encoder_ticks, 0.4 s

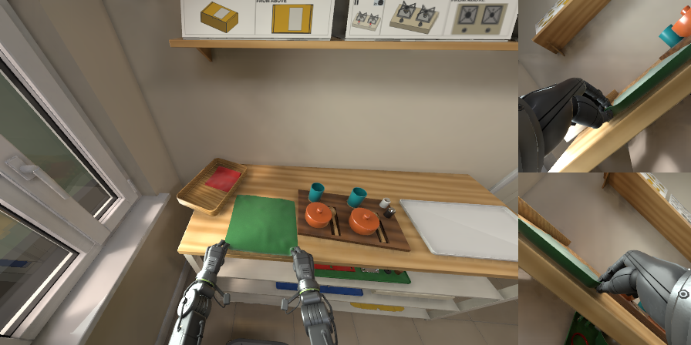R joints -28 -7 -6 103 -28 10 18, 418 -102 881, 73 10 -67, 67 9 74, 0, tips 11 35 106, 18 42 105, 4 40 106, -8 36 47, -18 35 43. L joints -28 -7 2 103 -57 15 50, 421 152 880, 74 -10 -67, -66 9 -74, 0, tips 14 -36 103, 19 -46 105, 4 -42 103, -9 -36 47, -18 -35 43. Torso joints 851. Base. Head 4 42. Camera 134 6 1528, 74 5 -67, 7 -100 0
1729,1965,1977,3217,1727,2159,2255,0,11,35,106,18,42,105,4,40,106,-8,36,47,-18,35,43,1734,1970,2075,3225,1398,2220,2615,0,14,-36,103,19,-46,105,4,-42,103,-9,-36,47,-18,-35,43,851,0,0,2048,2094,2525

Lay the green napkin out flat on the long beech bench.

1729,1965,1977,3217,1728,2159,2255,12,12,28,104,20,54,104,5,51,105,-8,34,54,-18,34,47,1734,1970,2075,3225,1398,2220,2615,11,12,-27,104,19,-50,105,5,-51,105,-9,-33,55,-18,-33,50,851,0,0,2048,2094,2525
